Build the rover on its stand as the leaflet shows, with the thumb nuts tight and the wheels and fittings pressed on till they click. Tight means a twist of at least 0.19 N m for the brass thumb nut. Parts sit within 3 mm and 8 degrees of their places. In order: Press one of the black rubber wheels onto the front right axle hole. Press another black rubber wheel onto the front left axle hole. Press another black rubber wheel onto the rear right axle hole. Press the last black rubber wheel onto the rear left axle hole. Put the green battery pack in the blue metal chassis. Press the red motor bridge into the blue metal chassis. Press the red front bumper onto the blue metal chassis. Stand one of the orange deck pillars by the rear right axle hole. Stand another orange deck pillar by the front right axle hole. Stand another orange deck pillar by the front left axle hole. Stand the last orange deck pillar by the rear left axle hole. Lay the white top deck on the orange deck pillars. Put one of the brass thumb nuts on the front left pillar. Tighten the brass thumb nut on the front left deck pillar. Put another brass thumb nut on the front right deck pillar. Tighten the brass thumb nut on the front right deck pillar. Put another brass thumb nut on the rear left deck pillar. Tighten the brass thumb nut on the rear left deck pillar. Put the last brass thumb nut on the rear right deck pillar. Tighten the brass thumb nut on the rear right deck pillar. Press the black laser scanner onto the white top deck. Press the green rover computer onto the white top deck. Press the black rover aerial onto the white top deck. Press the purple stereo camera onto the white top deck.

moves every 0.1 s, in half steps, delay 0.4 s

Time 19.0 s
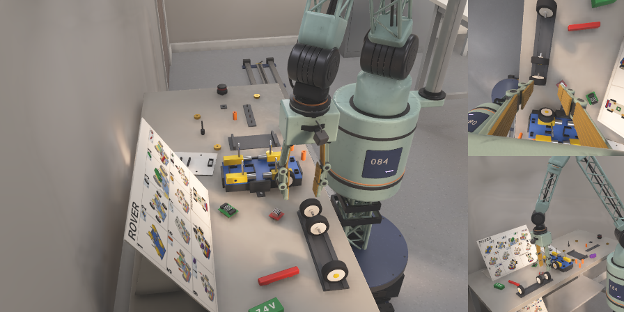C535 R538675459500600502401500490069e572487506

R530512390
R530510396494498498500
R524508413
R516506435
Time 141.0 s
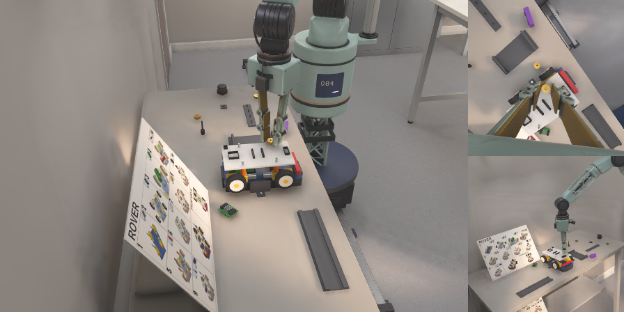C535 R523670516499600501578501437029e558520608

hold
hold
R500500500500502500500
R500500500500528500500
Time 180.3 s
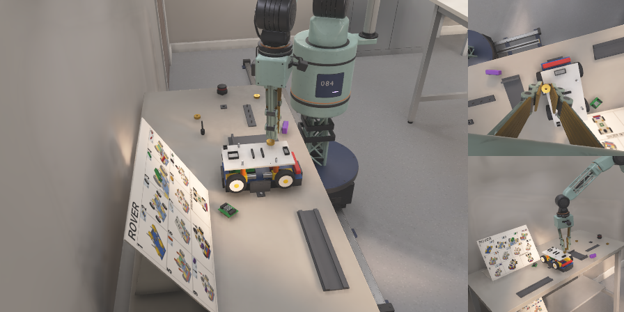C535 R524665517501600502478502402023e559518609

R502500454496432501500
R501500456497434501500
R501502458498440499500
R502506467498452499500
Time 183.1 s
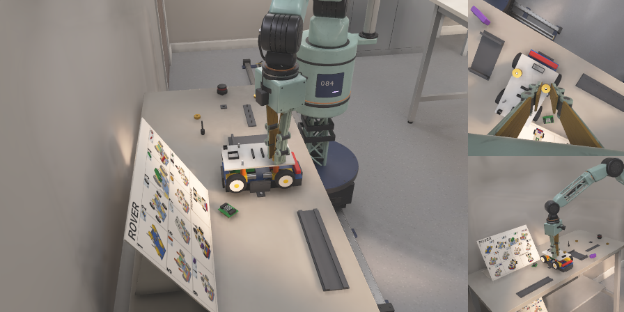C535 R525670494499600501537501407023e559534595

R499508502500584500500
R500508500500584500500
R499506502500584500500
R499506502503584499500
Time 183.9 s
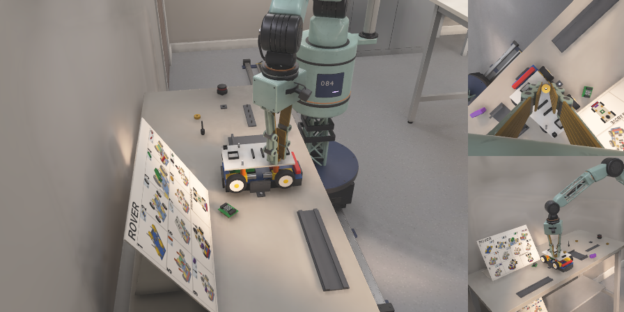C535 R525670494500600500424501435023e559534595

R499506502503584499500
R499506502501584498500
R499506502500584500500
R502506501500584500500
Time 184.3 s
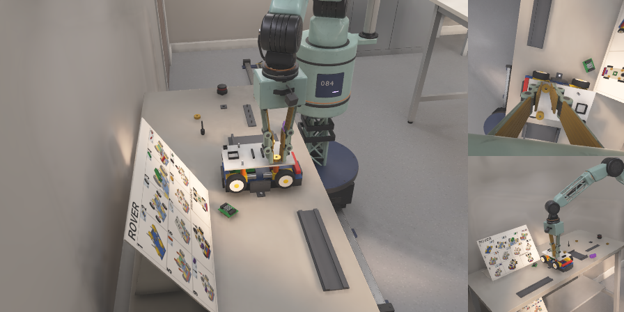C535 R525670494501600499400501491023e559534595

R502506501500584500500
R502506501501584498500
R500506500501584498500
R500504500501584498500
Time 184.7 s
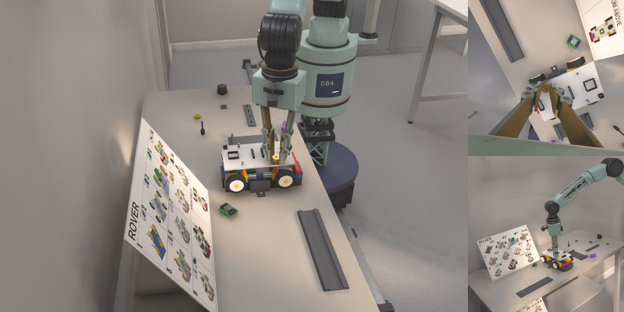C535 R525670494501600499414501551023e559535595

R500504500500584500500
R502504501500584500500
R502504501500584500500
R500504500500586500500
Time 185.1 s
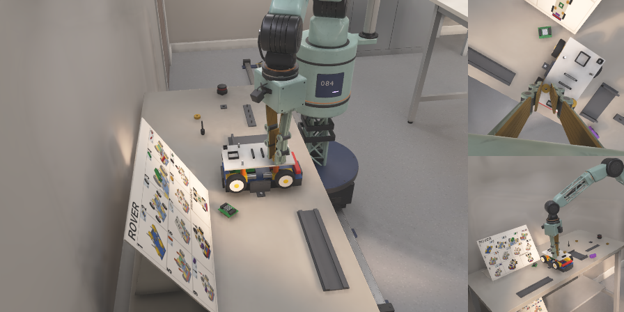C535 R525671494501600499459501591023e559535595

R500504500500584500500
R500504500500584500500
R500504500500584500500
R500504500500584500500
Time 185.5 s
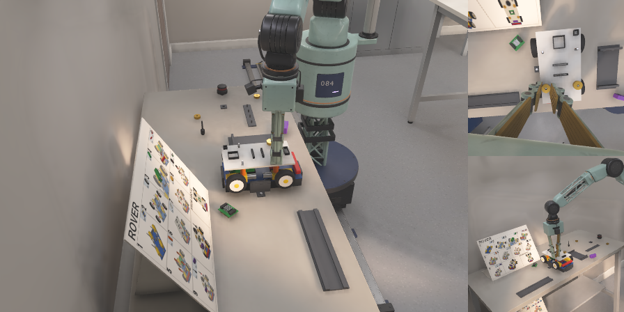C535 R525671494500600499520501598023e559535595

R500504500500584500500
R500504500500584500500
R500504500500584500500
R500504500500570500500
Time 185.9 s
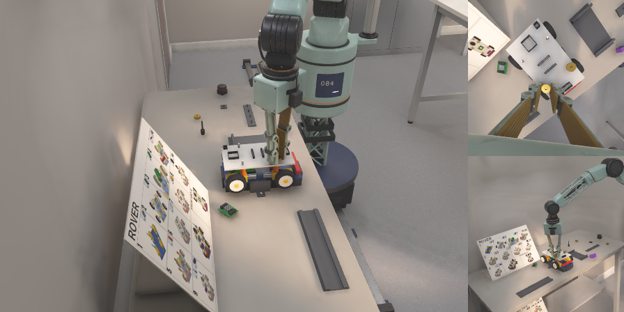C535 R525671494499600499574501568023e559535595

R500504500500546500514
R500504500500524500506
R500504500500510500500
hold
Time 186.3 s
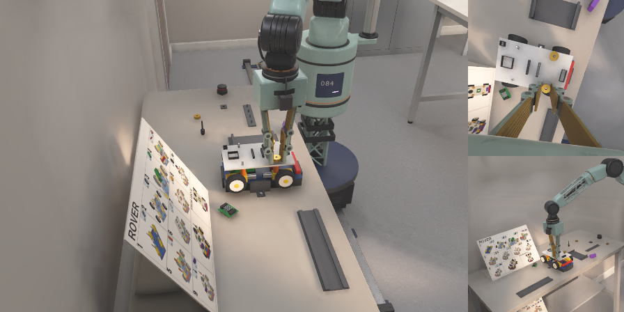C535 R525671494499600500599501512023e559535595

hold
R500496500500478500500
R500496500500446500500
R500496500500424500500
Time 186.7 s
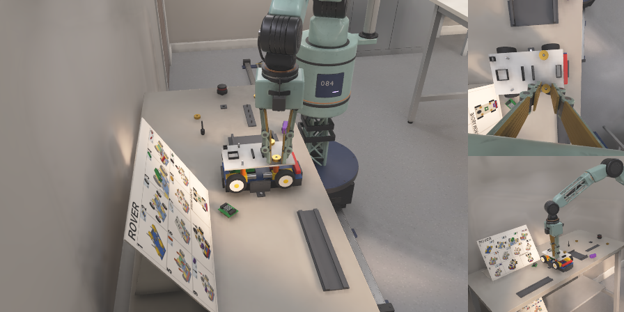C535 R525671494499600500599501490028e559535595

R502496501500418500500
R502496501500418500500
R500496500500418500500
R498498499500420500500
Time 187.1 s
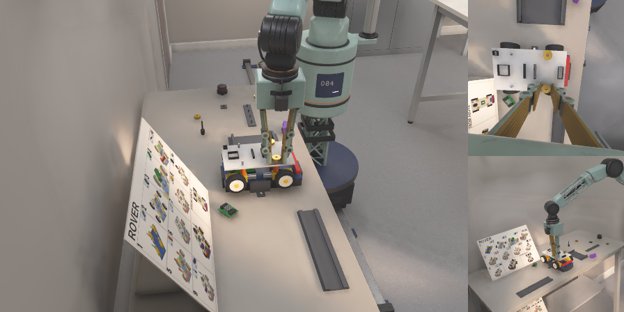C535 R525671494499600500600501508029e559535595

R500500500500420500500
R500500500500420500500
R500502500500418500500
R500502500500418500500
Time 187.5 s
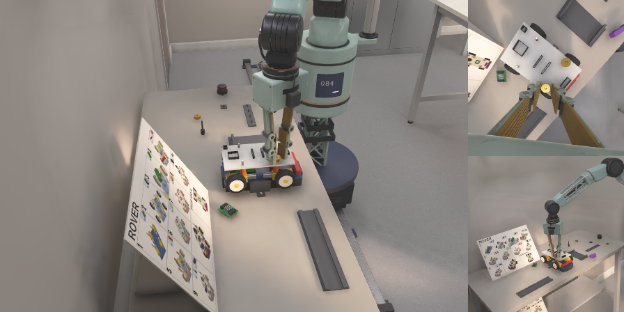C535 R525670494499600499582501558029e559534595

R500500500500418500500
R500498500500420500500
R498500499500420500500
R500502500500418500500
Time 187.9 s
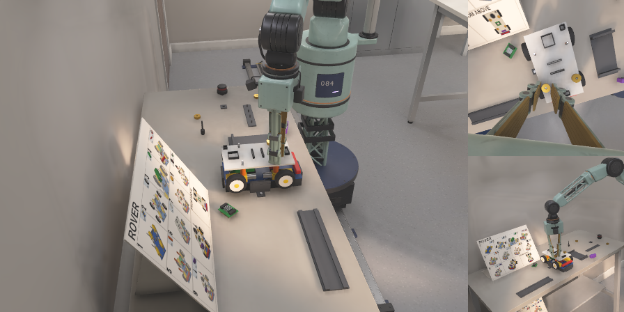C535 R525670494499600499527501596029e559534595

R500500500500420500500
R500500500500420500500
R500500500500418500500
R500500500502418501500
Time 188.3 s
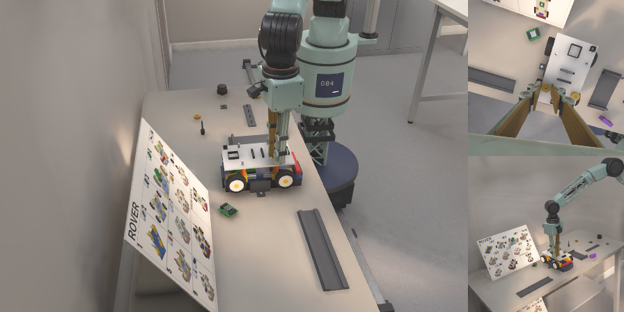C535 R525670494500600499474501597029e559534595

R500500500502420501500
R500500500500420500500
R500500500500420500500
R500498500500420500500
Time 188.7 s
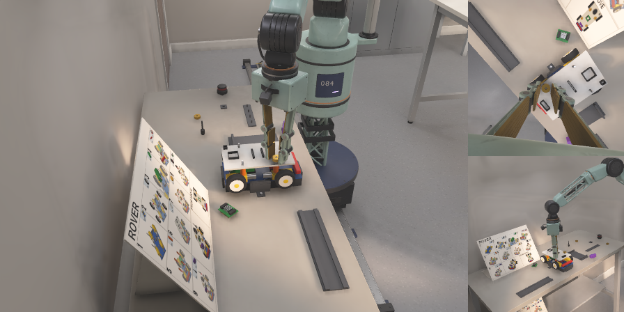C535 R525670494501600499419501558029e559534595

R500500500500420500500
R500502500500418500500
R500500500500418500500
R500500500500418500500
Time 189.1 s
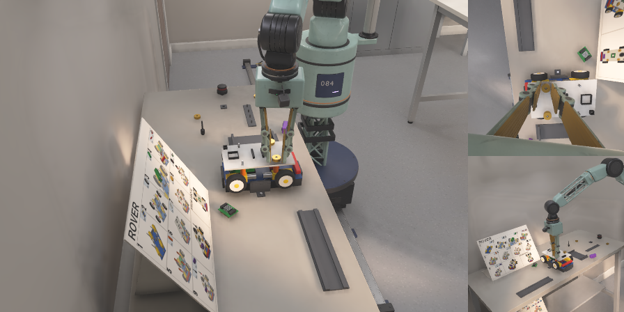C535 R524670494501600500400501509029e559535595

R500500500500420500500
R500500500500420500500
R501500498500418500500
R500500500500418500500
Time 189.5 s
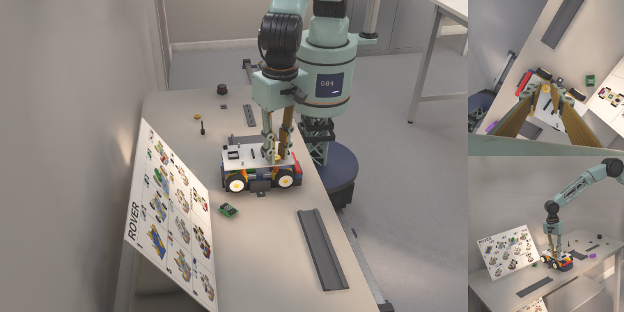C535 R525670494501600501417501444029e559535595

R502500501500420500500
R501500503500420500500
R500498500500420500500
R498500499500418500500
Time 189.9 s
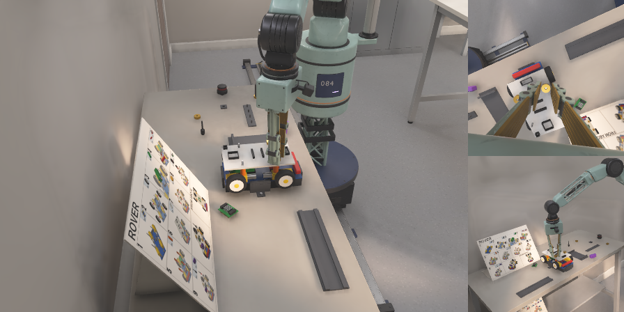C535 R525670494500600501464501407029e559535595

R500500500500418500500
R500500500500420500500
R500500500500422500500
R500502500500446500500
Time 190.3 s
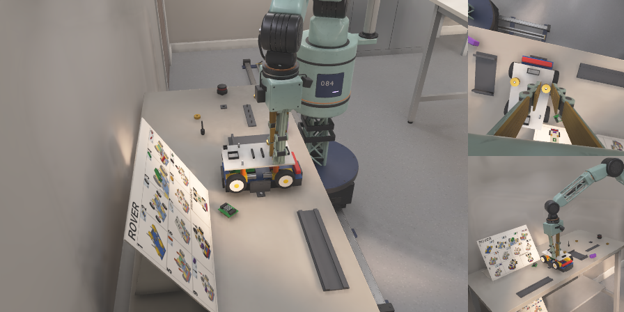C535 R525670494499600501524501403029e559534595

R500500500
hold
hold
R500500500500500500481
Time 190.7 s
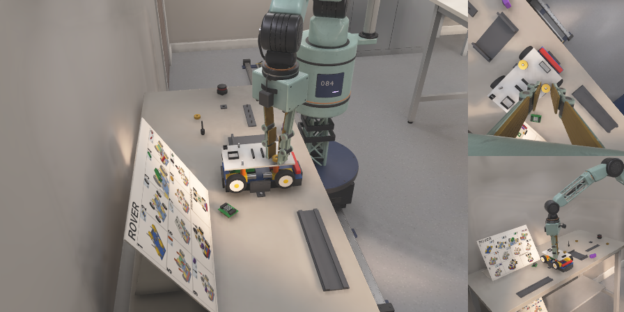C535 R525670494499600501575501434029e559535595

hold
hold
hold
R500500500500502500500
R500500500500528500500
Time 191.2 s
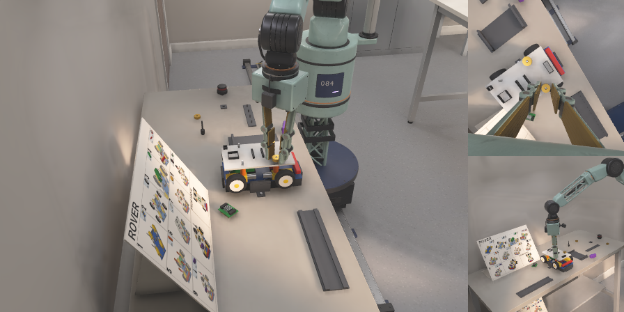C535 R525670494499600501581501441029e559534595

R500500500500562500500
R500500500500580500500
R501500498500582500500
R501500498500582500500
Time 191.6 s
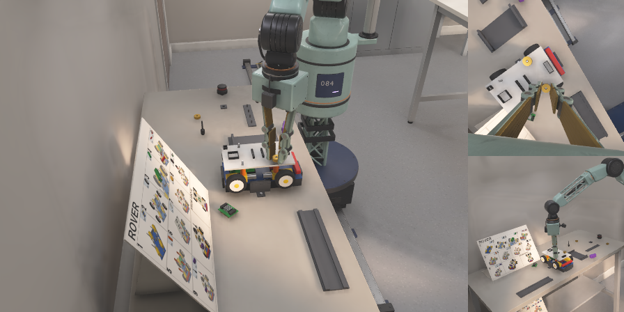C535 R525670494499600501581501441023e559534595

R501500498500582500500
R500500500500582500500
R500500500500584500500
R500502500500584500500
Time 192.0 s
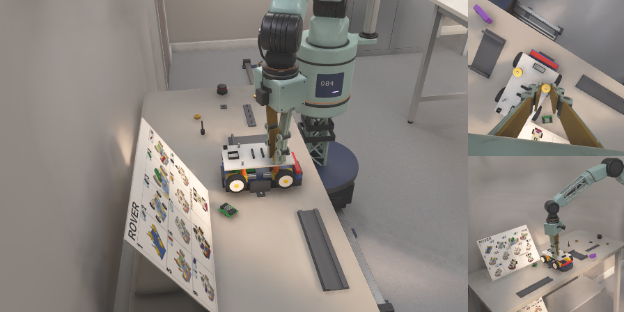C535 R525670494499600501540501408023e559535595

R500502500500584500500
R500502500500582500500
R500502500500582500500
R500502500500582500500
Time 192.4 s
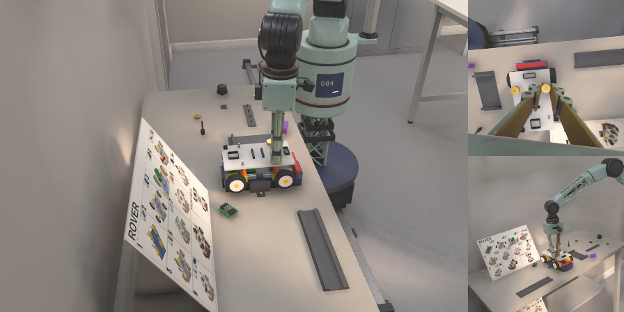C535 R525670494500600501479501402023e559535595

R500502500500582500500
R502502501500584500500
R502502501500584500500
R502502501500582500500
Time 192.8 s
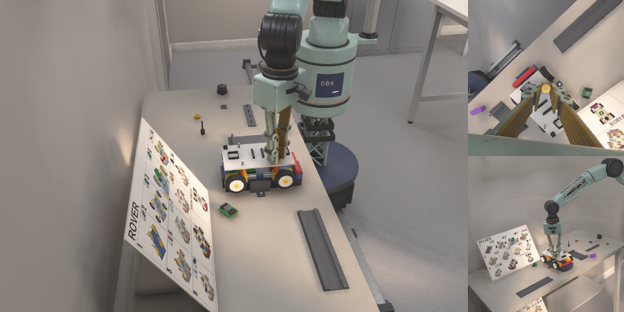C535 R525670494501600501426501433023e559535595

R502502501500582500500
R500502500500584500500
R500502500500584500500
R502502501500584500500
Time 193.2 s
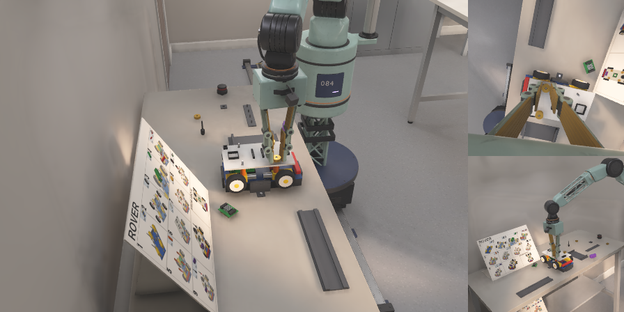C535 R525670494501600500401501488023e559535595

R502502501500582500500
R502502501500582500500
R500502500500582500500
R500502500501582498500
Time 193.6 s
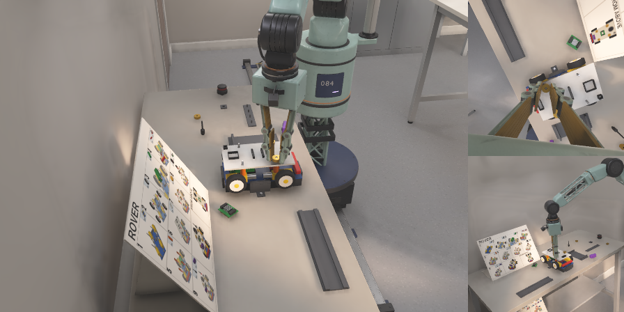C535 R525670494501600500413501549023e559535595

R500502500501584498500
R500502500500584500500
R502502501499582502500
R502502501500582500500
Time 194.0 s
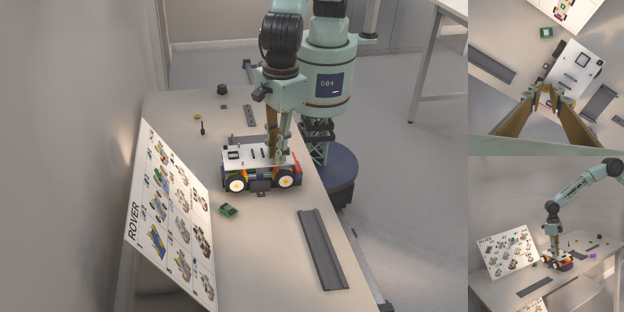C535 R525670494500600499450501587023e559534595

R502502501501584498500
R500502500501584498500
R500502500500582500500
R499502502500582500500
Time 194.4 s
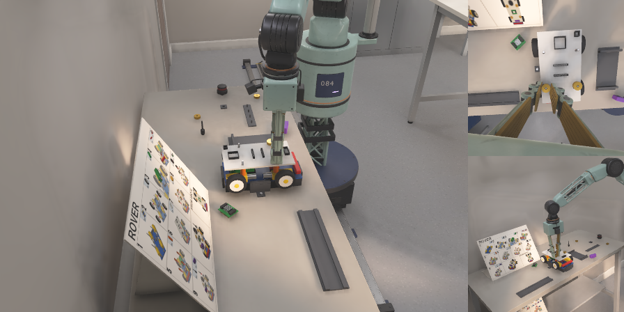C535 R525670494499600499518501598023e559534595

R499502502500582500500
R499502502500582500500
R500502500500584500500
R500502500500572500500
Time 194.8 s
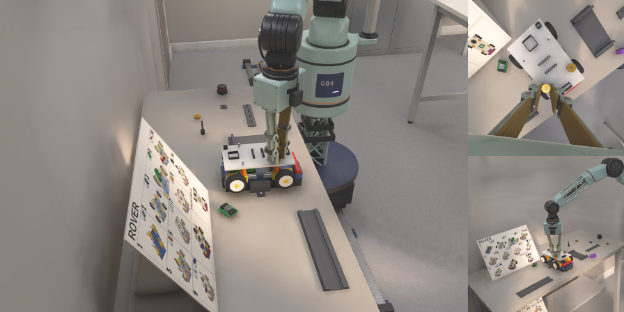C535 R525670494499600499572501570023e559535595

R499502502500550500500
R499502502500528500515
R499502502500512500506
hold
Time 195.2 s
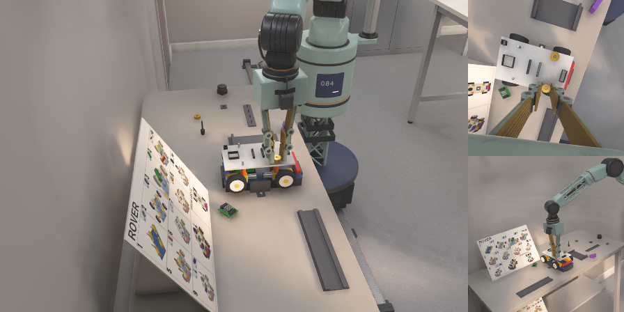C535 R525670494499600500597501523023e559535595

hold
hold
hold
R500498500500484500500
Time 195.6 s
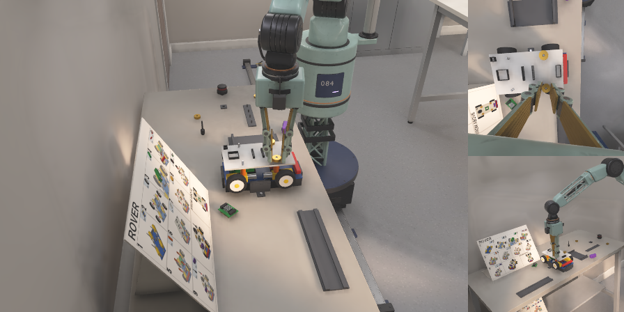C535 R525670494499600500599501489023e559535595

R501498498500452500500
R501500498500428500500
R500502500500420500500
R500500500500418500500
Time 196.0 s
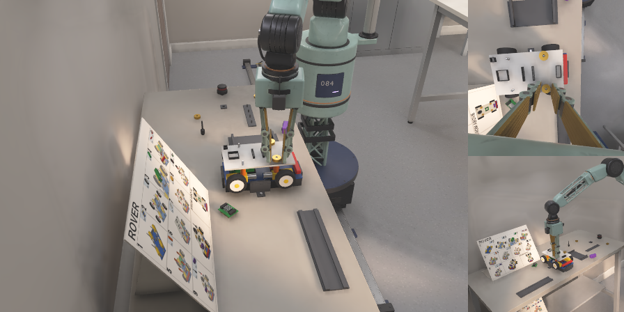C535 R525670495499600500600501490029e559535595

R500498500500418500500
R501500498500418500500
R501502498500420500500
R500500500500420500500
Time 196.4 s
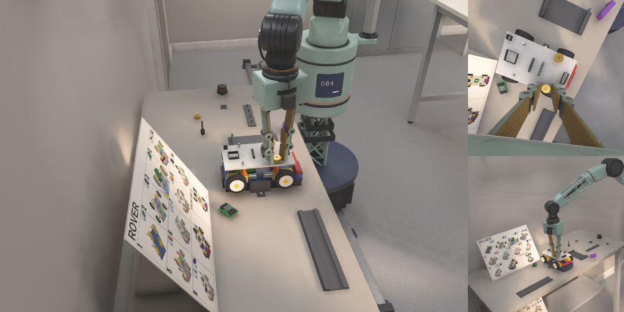C535 R525670494499600500591501541029e559535595

R500500500500420500500
R498500499500418500500
R498500499500418500500
R500500500500420500500
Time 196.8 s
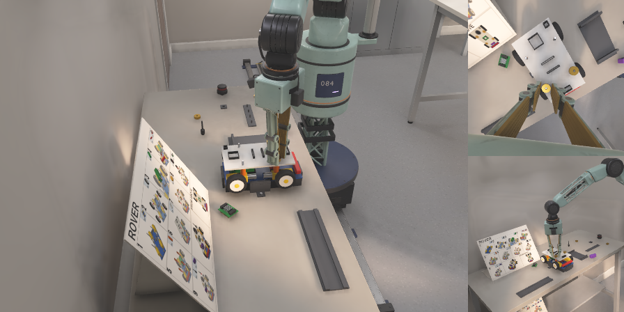C535 R525670494499600499551501586029e559535595

R500500500500420500500
R500500500500418500500
R500500500500420500500
R500500500500420500500
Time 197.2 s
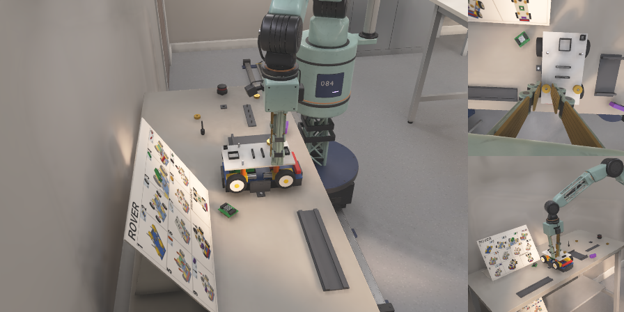C535 R525670494500600499492501600029e559535595

R500500500500418500500
R500500500500418500500
R502498501500420500500
R500500500500420500500
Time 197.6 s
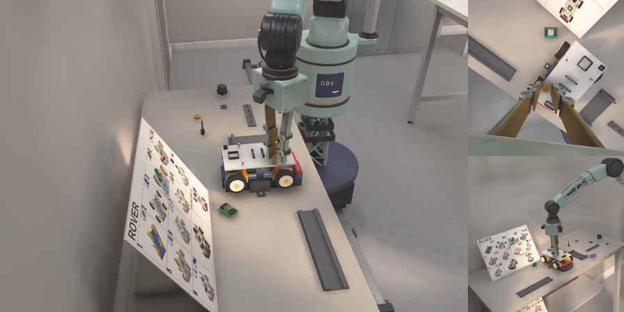C535 R525670494501600499437501577029e559535595

R500500500500418500500
R500502500500418500500
R500502500500420500500
R500500500500420500500
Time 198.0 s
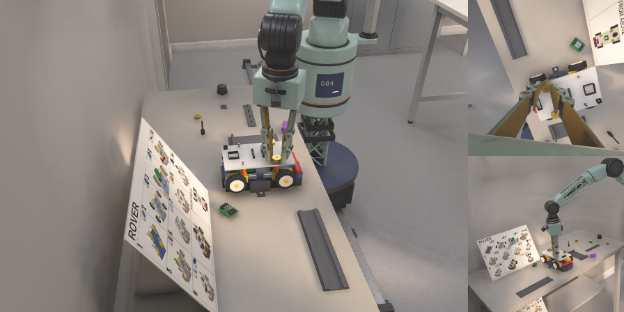C535 R525670494501600500404501527029e559535595

R499500502500420500500
R499500502499418502500
R500500500499418502500
R500498500500420500500
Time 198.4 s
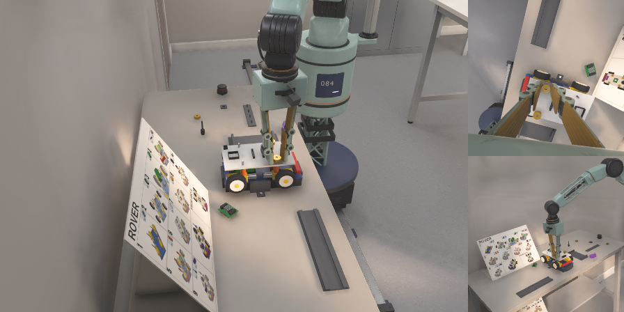C535 R525670494501600500406501467029e559535595

R500502500500420500500
R500502500500420500500
R500500500500418500500
R498498499500418500500
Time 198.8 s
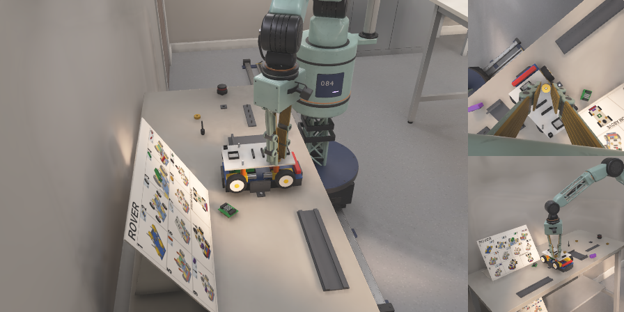C535 R525670494500600501442501419029e559534595

R500498500500418500500
R500500500500420500500
R500500500500420500500
R500500500500420500500
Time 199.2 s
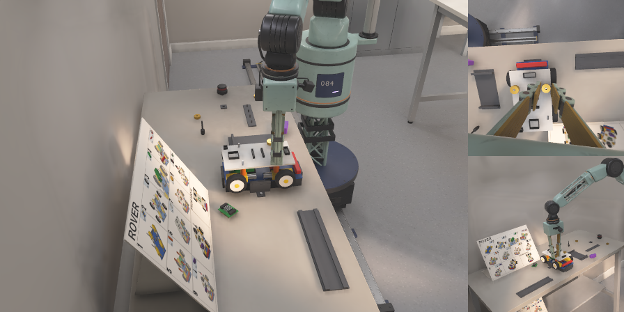C535 R525671494500600501498501400029e559535595

R500500500500420500500
R501500498500440500500
R500500500500472500500
hold
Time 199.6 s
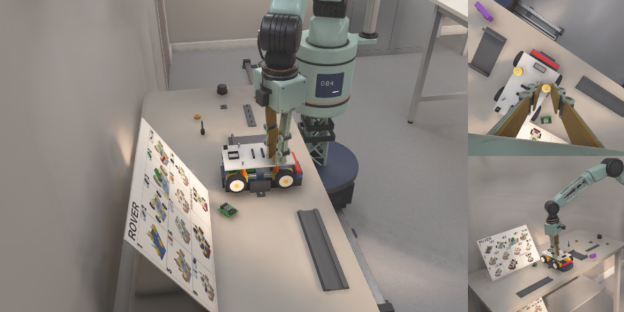C535 R525670494499600501556501417029e559535595

R500500500
R501500498500502500480
R500500500
R500500500500500500500
